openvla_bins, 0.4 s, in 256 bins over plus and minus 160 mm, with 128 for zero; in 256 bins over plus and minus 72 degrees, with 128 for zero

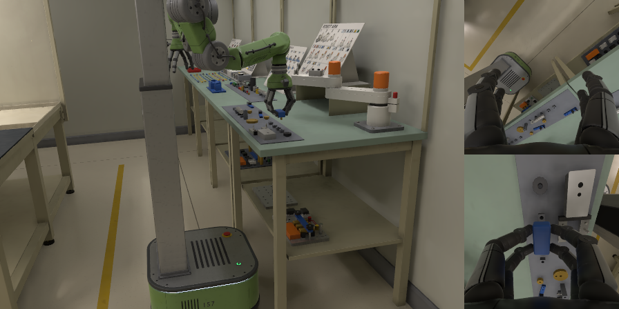R 185 -166 1589, 5 95 31, -98 11 -19, 22, tips 18 -19 146, 18 20 146, -18 19 145, -18 -19 145. L -259 -433 2062, 5 95 30, 52 -28 80, 126, tips 18 74 147, 18 -74 147, -18 -74 147, -18 74 147. Base. Camera 1196, -4 -95 -30

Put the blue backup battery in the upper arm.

135 125 128 128 127 128 16 128 128 128 128 128 128 128 128 128 128 128 128 128 128 128 128 128 128 255 128 128 128 128 128 128 128 128 128 128 128 128 128 128 128
